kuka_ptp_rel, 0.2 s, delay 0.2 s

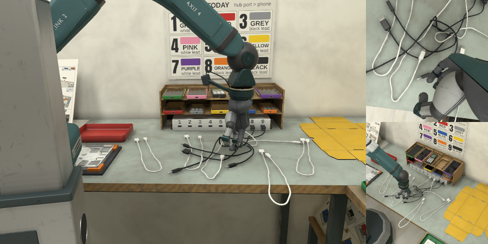R joints 89 36 96 49 -50, 55 -484 880, -47 39 -79, 62 -49 -61, 15, tips 17 26 106, 17 68 108, 6 44 74. Torso joints 585. Base. Camera -654 -263 1178, 95 -14 -29, -15 -99 -3

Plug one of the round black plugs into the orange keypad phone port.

PTP_REL {A1 -0.81, A2 2.40, A3 -3.91, A4 4.98, A5 -6.72}
